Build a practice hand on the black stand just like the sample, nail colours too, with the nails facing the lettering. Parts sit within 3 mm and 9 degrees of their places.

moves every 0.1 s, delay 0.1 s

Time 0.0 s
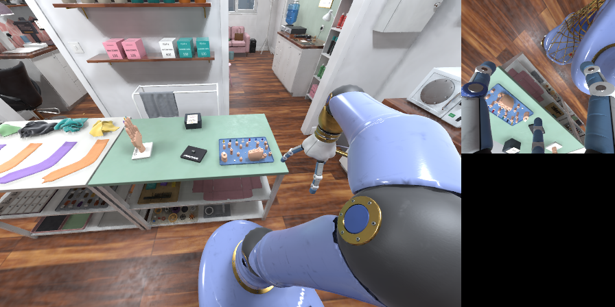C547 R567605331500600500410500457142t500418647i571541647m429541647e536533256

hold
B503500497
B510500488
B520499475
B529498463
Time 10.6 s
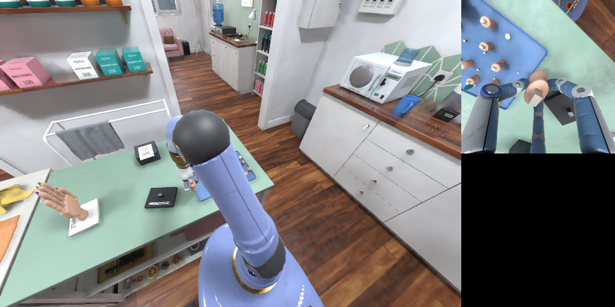C547 R450657350501600500409501459033t500474646i520512646m480512646e487543298

R480491497500534500500e486504490
R479493496499534500500e486505492
R480494497499534501500e487505493
R480494498500534500500
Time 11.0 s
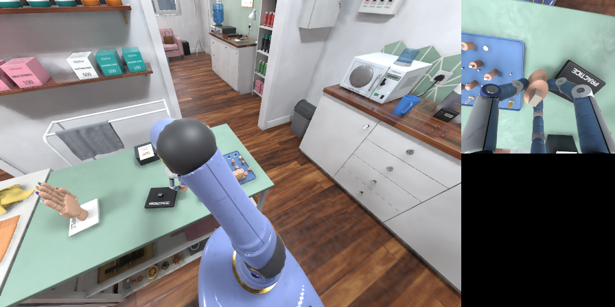C547 R443653349501600499400501501033t500474646i520512646m480512646e482544295

R480494497500534500500
R479494497500534500500i485487491
R480494497500534500500
R480495497500534500500
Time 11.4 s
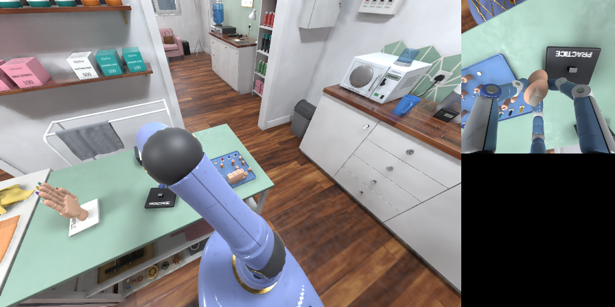C547 R433651347501600499415501553033t500474646i520512646m480512646e475547291

R480496497500534500500
R479497497500534500500
R478500497500534500500i485488492m515487491
R476503497500534500500
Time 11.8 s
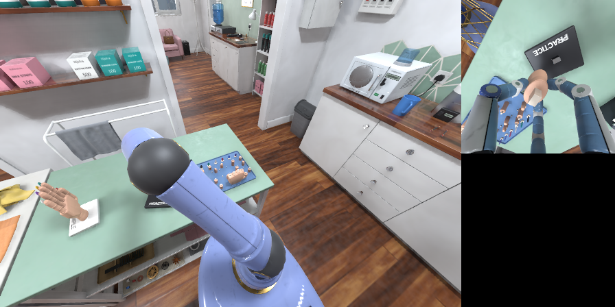C547 R425649346500600499451501587033t500474646i520511646m480512646e469552289

R476507497500533500500e478518493
R477515497501525500500e478520494
R480520497501516500500
R488520499500508500500
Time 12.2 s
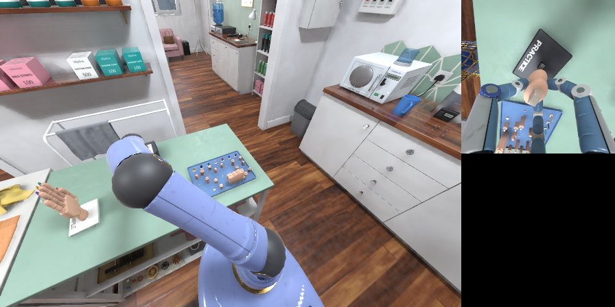C547 R415654344501600499490501599033t500474646i520511646m480512646e460559287

R496516500m514487492
R500510500
R501506500
R500503500
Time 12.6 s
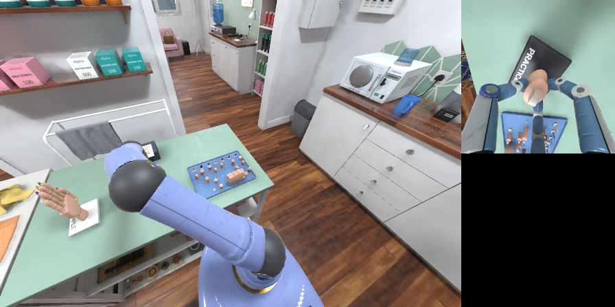C547 R413660344501600498494502600033t500473646i520511646m480511646e458562288

hold
hold
hold
R501504501500501500500
R501507501499502500500
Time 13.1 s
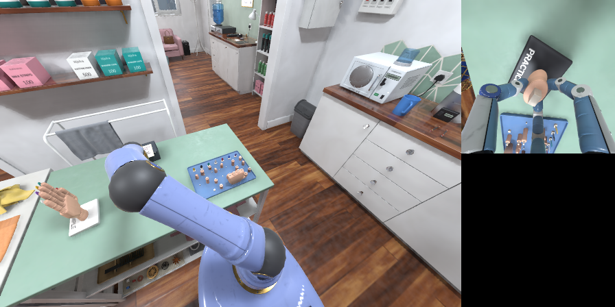C547 R413661344501600499494502600033t500473646i520511646m480511646e458562288

R500507501t500517493i486488493m513486492
R500504500
R500503500
R501503500
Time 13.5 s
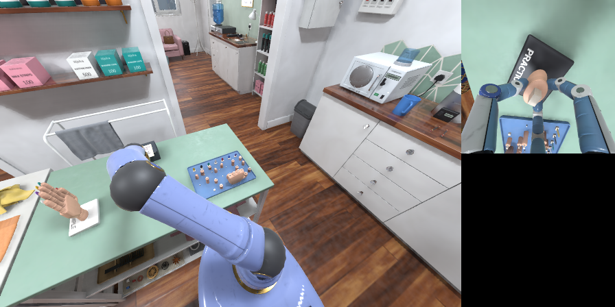C547 R413663344501600498496502600033t500473646i520511646m480511646e457563289

R501504501
R501504501
R500506500
R500508500
